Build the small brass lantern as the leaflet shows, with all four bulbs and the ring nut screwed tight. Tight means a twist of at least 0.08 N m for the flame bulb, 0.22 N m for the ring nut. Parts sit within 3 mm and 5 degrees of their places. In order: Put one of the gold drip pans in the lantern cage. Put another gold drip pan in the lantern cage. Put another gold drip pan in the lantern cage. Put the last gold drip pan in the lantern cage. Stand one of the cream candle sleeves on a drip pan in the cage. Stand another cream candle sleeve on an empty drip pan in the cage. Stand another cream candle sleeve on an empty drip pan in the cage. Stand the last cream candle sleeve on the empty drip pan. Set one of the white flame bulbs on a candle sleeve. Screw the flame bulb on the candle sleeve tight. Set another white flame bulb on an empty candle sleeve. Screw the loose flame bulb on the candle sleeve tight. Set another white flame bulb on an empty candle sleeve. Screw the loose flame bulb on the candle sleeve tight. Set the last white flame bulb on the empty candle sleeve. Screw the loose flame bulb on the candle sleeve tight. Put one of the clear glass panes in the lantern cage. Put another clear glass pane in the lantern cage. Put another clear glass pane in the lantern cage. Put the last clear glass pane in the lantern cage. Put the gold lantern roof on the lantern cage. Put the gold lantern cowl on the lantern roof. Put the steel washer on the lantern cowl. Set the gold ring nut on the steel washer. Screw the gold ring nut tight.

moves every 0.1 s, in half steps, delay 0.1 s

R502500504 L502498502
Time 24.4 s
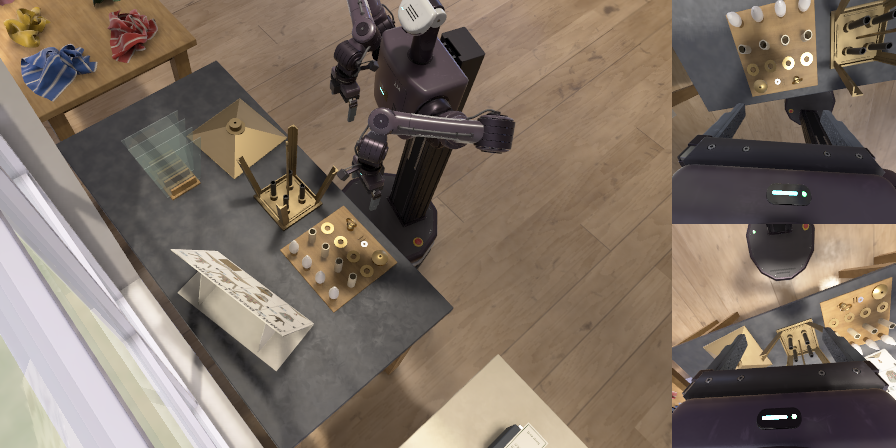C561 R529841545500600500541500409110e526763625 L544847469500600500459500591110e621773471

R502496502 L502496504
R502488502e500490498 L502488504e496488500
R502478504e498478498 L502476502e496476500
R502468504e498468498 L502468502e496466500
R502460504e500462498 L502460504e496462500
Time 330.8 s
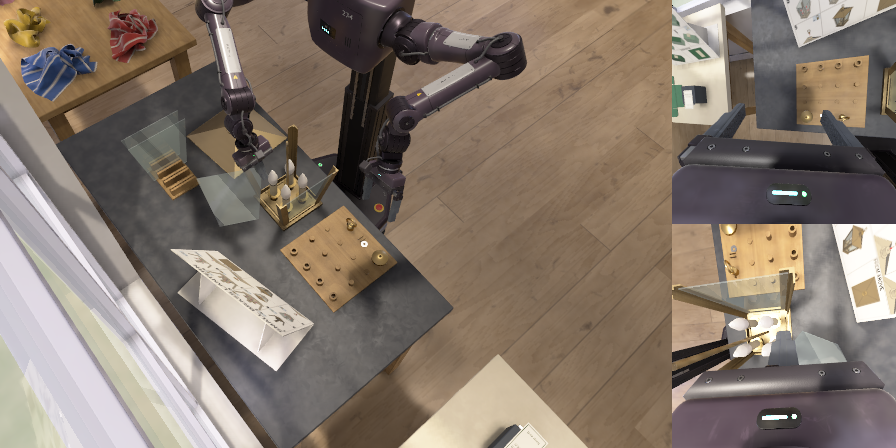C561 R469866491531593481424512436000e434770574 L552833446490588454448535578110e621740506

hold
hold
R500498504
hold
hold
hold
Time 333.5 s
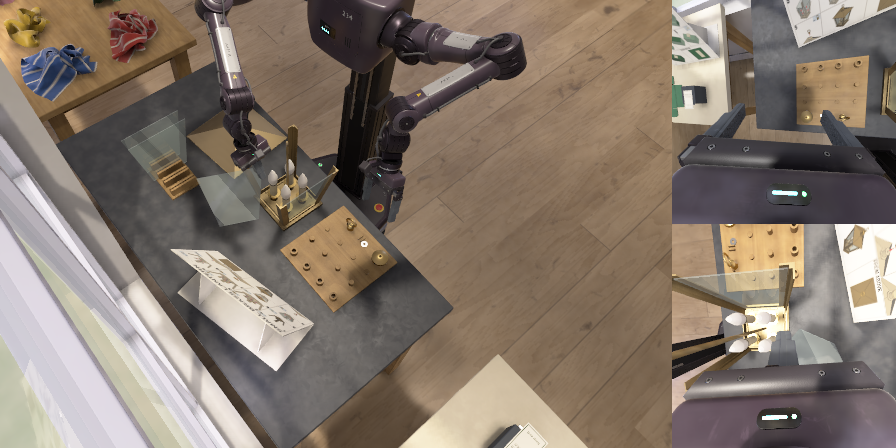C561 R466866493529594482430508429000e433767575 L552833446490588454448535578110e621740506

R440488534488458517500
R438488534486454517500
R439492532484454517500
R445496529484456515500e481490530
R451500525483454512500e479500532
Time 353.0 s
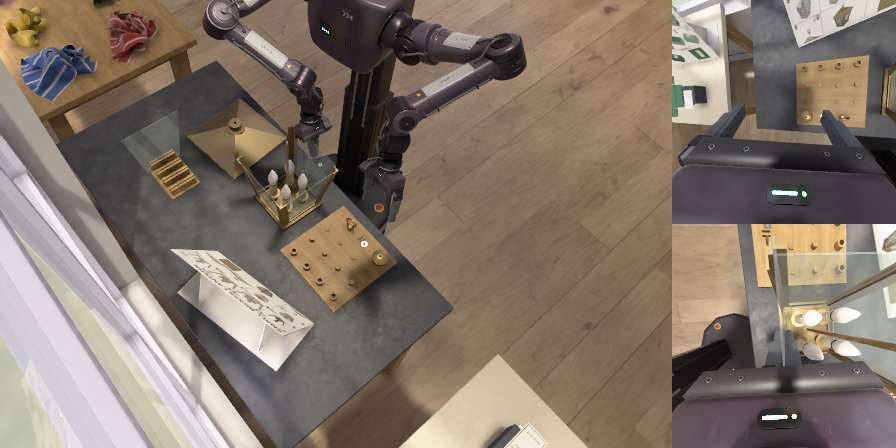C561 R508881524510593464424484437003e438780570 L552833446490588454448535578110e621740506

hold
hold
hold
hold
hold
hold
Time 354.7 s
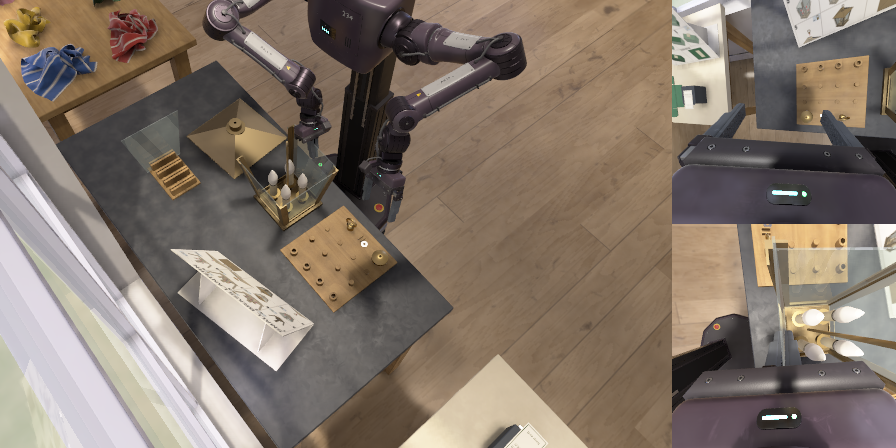C561 R508882524510593464424484437003e438781570 L552833446490588454448535578110e621740506

R500508504
R500508504
R500508504
R500508502
R500508502
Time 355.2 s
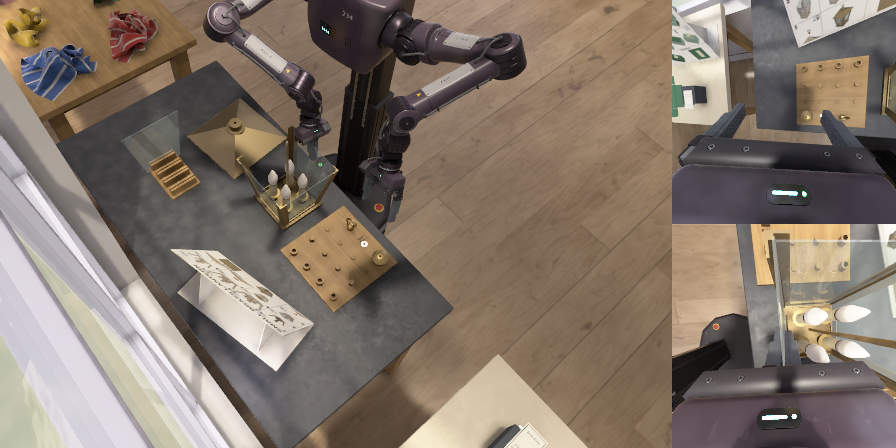C561 R507885524510593464424484437003e438783570 L552833446490588454448535578110e621740506

R500506504
R500506504
R500508504
R500508504
R500508502
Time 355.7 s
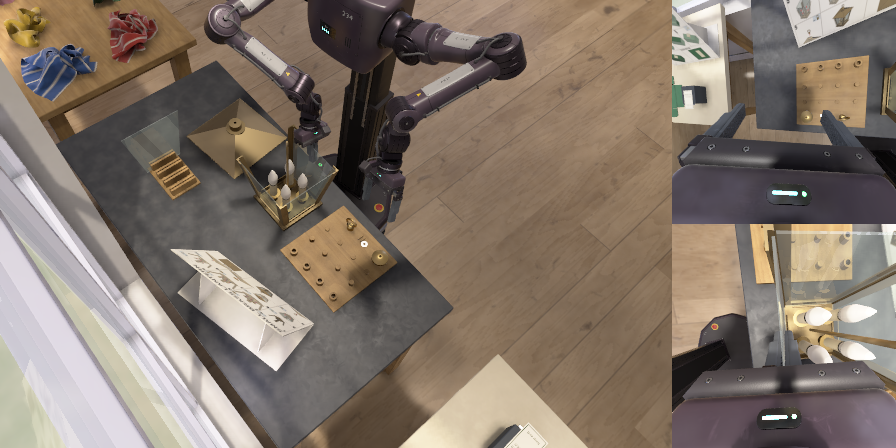C561 R507888524510593463424483437003e438784570 L552833446490588454448535578110e621740506

R500498504
hold
hold
hold
hold
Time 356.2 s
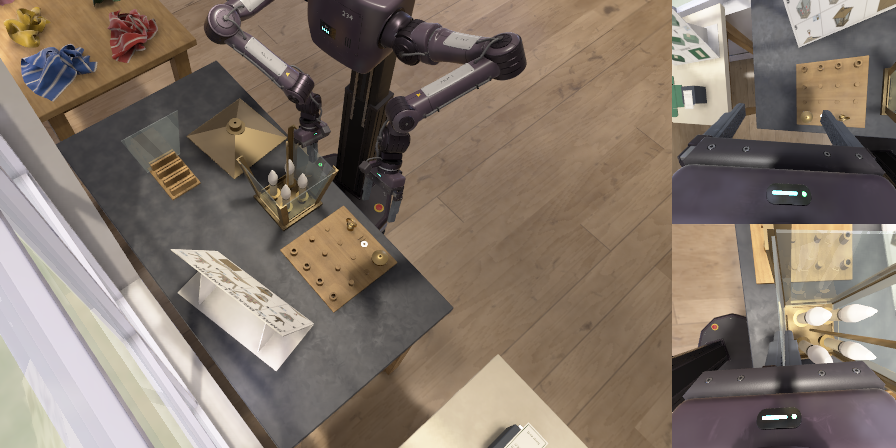C561 R507888524510593464424484437003e438784570 L552833446490588454448535578110e621740506

hold
R500498502500500500519
hold
hold
hold
hold
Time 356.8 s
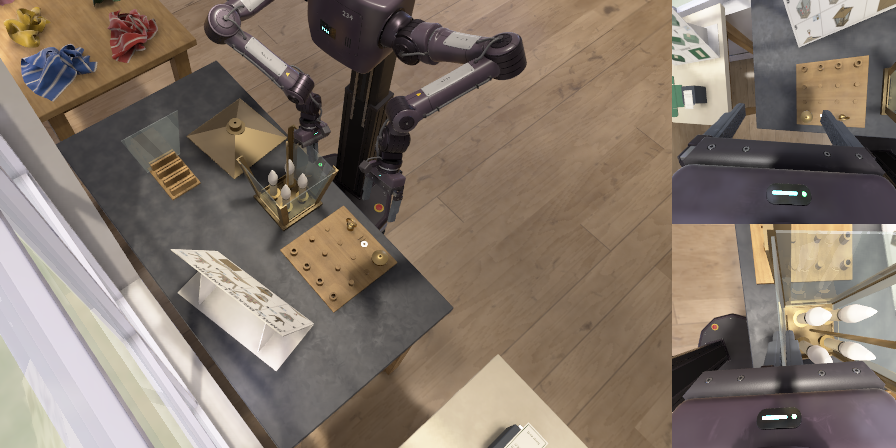C561 R507888524510593464424484437020e438784570 L552833446490588454448535578110e621740506

hold
R502498504
R503482506
R505460509
R507442511
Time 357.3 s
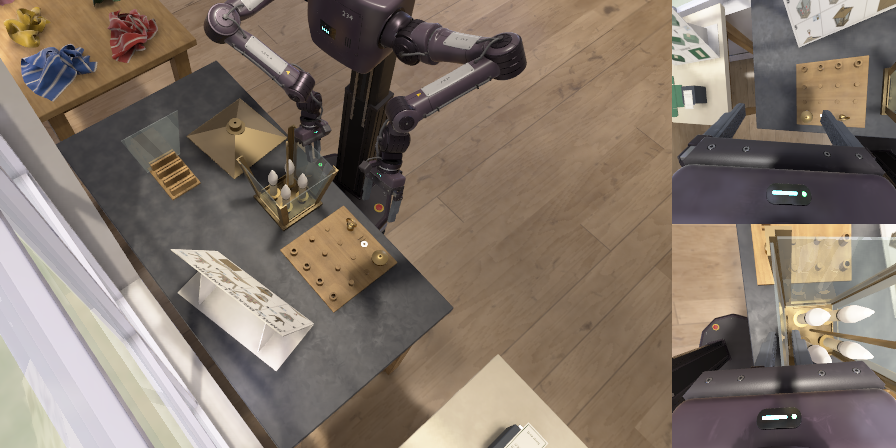C561 R508883525510593464424484437022e438782570 L552833446490588454448535578110e621740506

R507430511500500500511
R489428513502506500500
R465432513504514500500
R434440514506524499500
R406448515508530499500
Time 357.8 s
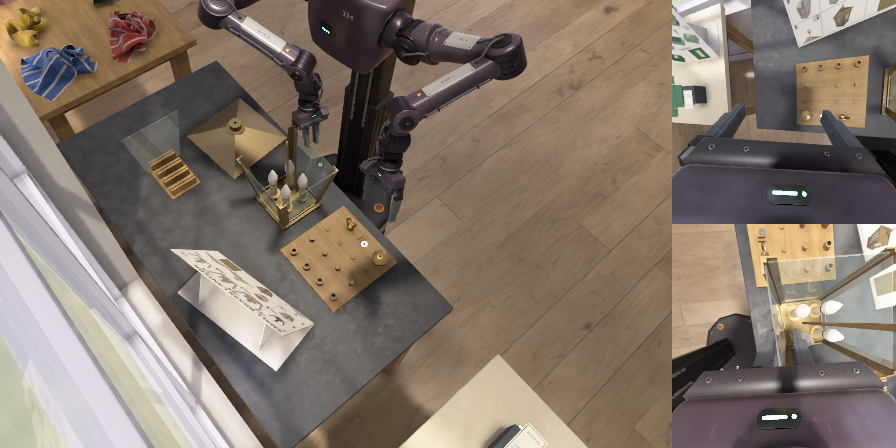C561 R501865527507593465418486445033e432771576 L552833446490588454448535578110e621740506

R392458515508534499500
R388468517508536497500
R388474515508536497500e460478578
R388478515508534497500e468482575
R388484515507534495500e475494572
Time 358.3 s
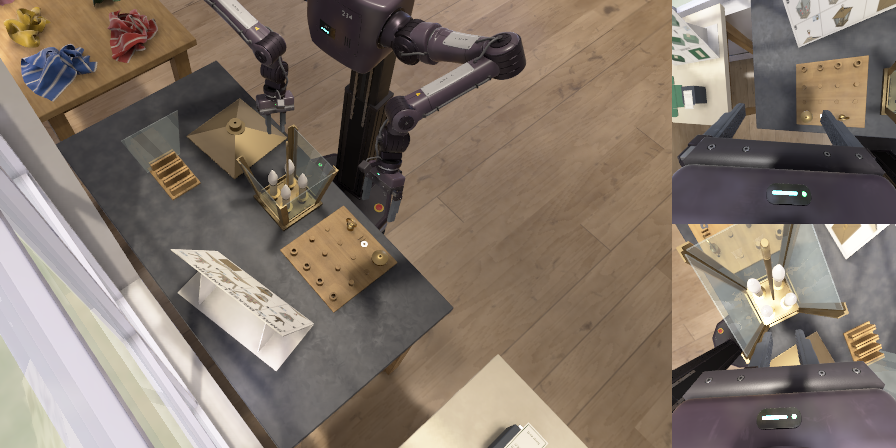C561 R470856531499596472404492474033e420764598 L552833446490588454448535578110e621740506

R386486513507536495500e479496568
R386488515507534495500
R386490515505534494500
R386492517505534494500
R388492517505534494500
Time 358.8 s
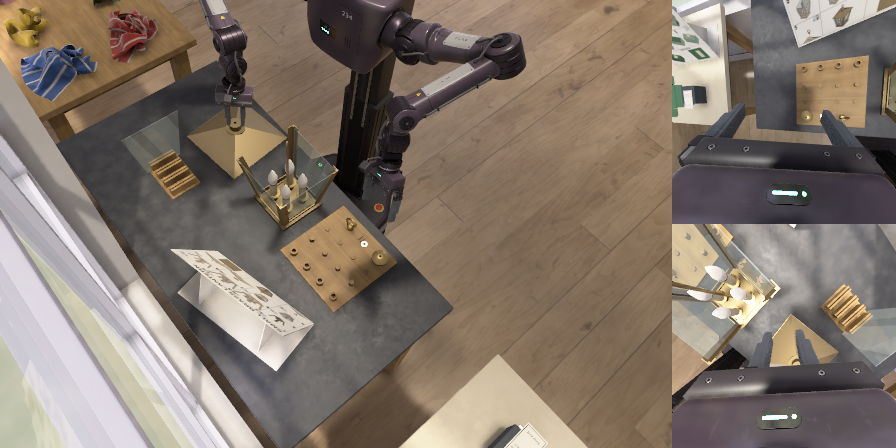C561 R438853534497597478400498508033e415764616 L552833446490588454448535578110e621740506

R388494517503534494500
R388496519501534492500e497504528
R388498519501536492500e498502520
R388500519501536494500e499504508
R389504521499536494500e500506504
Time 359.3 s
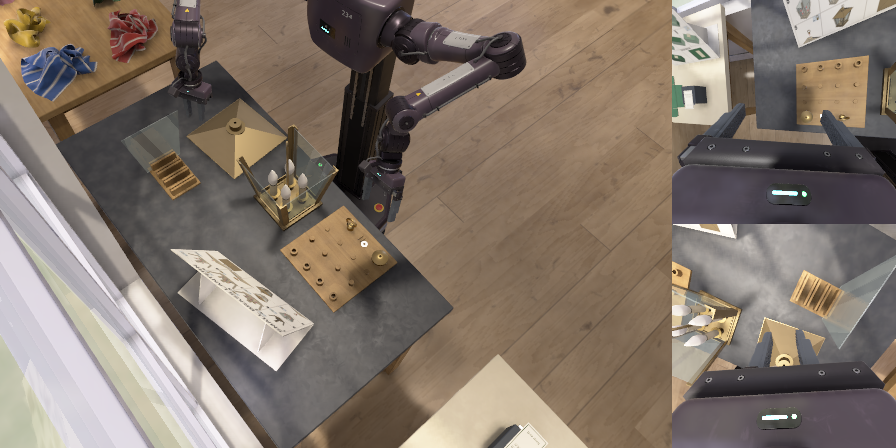C561 R406853539497598481409505541033e414765624 L552833446490588454448535578110e621740506

R389508521498536496500
R391516523498536496500
R395524524496536496500
R405534521496534496500
R422542518498530498500
